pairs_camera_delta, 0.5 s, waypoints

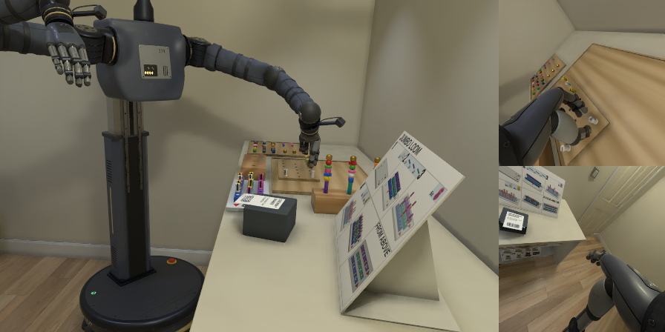R -397 -190 862, -4 97 26, 59 23 -78, 96, tips 15 -30 113, 21 123 113, 4 124 114, -13 124 110, -29 118 91. L 230 -10 1371, -4 97 26, -26 24 -93, 23, tips 14 -28 124, 23 -66 125, 6 -66 125, -10 -40 66, -21 -39 60. Base. Camera 410, 4 -96 -26

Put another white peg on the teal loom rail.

R: position x=+0 y=+1 z=+0 thumb thumb_x=+0 thumb_y=+0 thumb_z=+0 index index_x=+0 index_y=+0 index_z=+0 middle middle_x=+0 middle_y=-1 middle_z=+0 ring ring_x=+0 ring_y=+0 ring_z=+0 little little_x=+0 little_y=+1 little_z=-1 | L: position x=+4 y=+29 z=+8 rotation rx=-0.1 ry=-3.9 rz=-1.4 grip=-1 thumb thumb_x=+0 thumb_y=+0 thumb_z=+0 index index_x=+0 index_y=+0 index_z=+0 middle middle_x=+1 middle_y=+0 middle_z=+0 ring ring_x=+0 ring_y=+0 ring_z=+0 little little_x=-1 little_y=+0 little_z=+0 | base forward=+0 left=+0 turn_left=+0.0
